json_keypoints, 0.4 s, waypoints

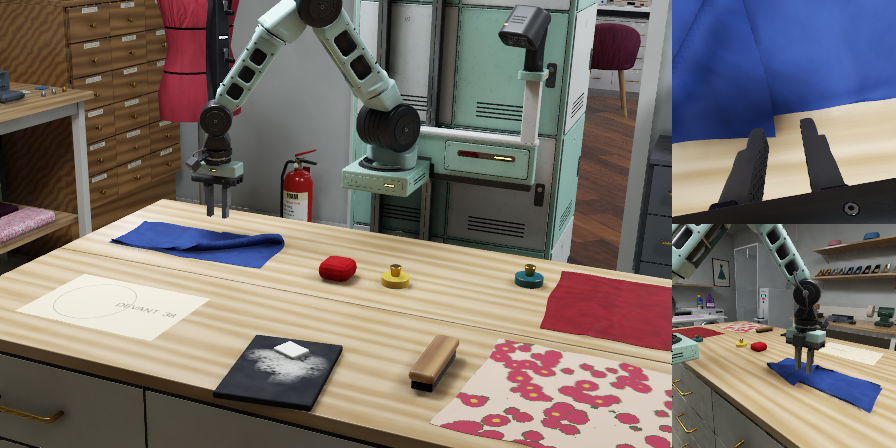R 531 -424 59, 0 0 -100, 7 -100 0, 28. Camera 2324 608 724, -88 -36 -32, -39 92 3
{"arm": {"points": [530.4, -424.2, 178.8, 529.0, -400.2, 58.8, 532.2, -448.2, 58.8]}}

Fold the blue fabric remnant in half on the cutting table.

{"arm": {"points": [513.9, -405.0, 161.5, 515.1, -381.1, 41.5, 512.8, -429.1, 41.5]}}
